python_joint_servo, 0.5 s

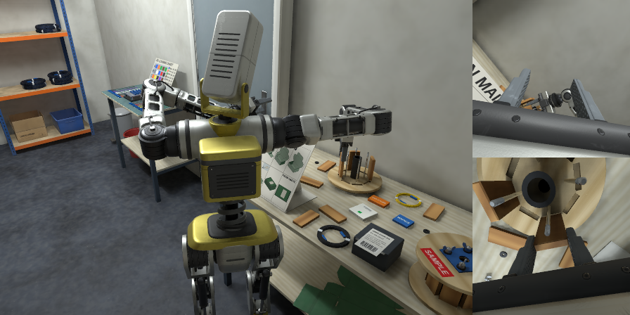R joints 42 94 -55 91 93 -77 -77, 335 -552 931, 0 0 -100, -97 26 0, 45. L joints 107 8 -109 114 -13 -46 -10, 406 -205 1170, 50 -87 0, -56 -32 77, 62. Torso joints 439. Base. Camera -932 86 1620, 88 -11 -46, -13 -99 -2
right.servo_j([0.736, 1.640, -0.965, 1.586, 1.620, -1.342, -1.350])
right.gripper.move(0.045)
left.servo_j([1.865, 0.133, -1.898, 1.985, -0.222, -0.799, -0.169])
left.gripper.move(0.062)
torso.move(0.439)
base.move(0.000, 0.000, 0.000)

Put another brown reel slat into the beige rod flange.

right.servo_j([0.727, 1.636, -0.973, 1.590, 1.616, -1.325, -1.344])
right.gripper.move(0.035)
